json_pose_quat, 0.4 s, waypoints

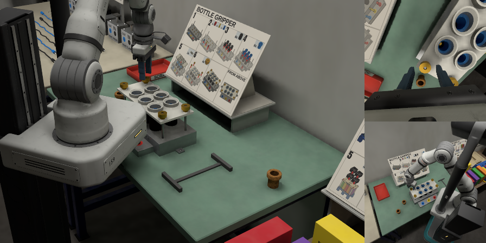R 9 497 983, 0 1 -100, 7 -100 -1, 50. Base. Camera 756 -987 1731, -33 80 -50, 93 38 1
{"arm": {"position": [0.009, 0.497, 0.983], "rotation": [0.003, -0.999, -0.036, -0.001], "gripper": 0.050}, "base": [0.000, 0.000, 0.000]}

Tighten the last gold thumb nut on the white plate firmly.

{"arm": {"position": [0.010, 0.497, 0.964], "rotation": [0.000, -0.999, -0.036, -0.001], "gripper": 0.010}}
